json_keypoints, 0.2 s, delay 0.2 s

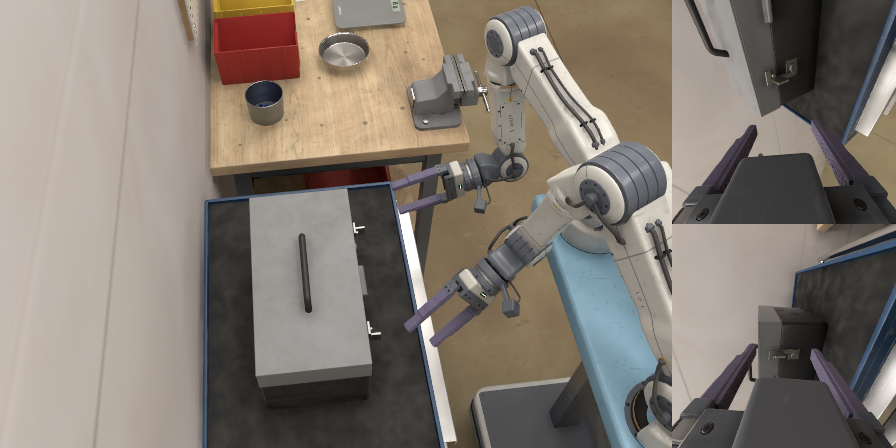R 599 -387 143, 97 10 -21, -21 0 -98, 80. L 612 -44 186, 77 34 -54, -57 0 -82, 80. Camera 798 488 1310, -4 -58 -82, -99 11 -3
{"right": {"points": [482.4, -399.0, 167.9, 609.7, -386.8, 191.6, 588.5, -386.6, 93.9]}, "left": {"points": [520.3, -85.7, 250.8, 583.8, -44.4, 145.2, 641.2, -44.4, 227.0]}}

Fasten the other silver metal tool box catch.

{"done": true}
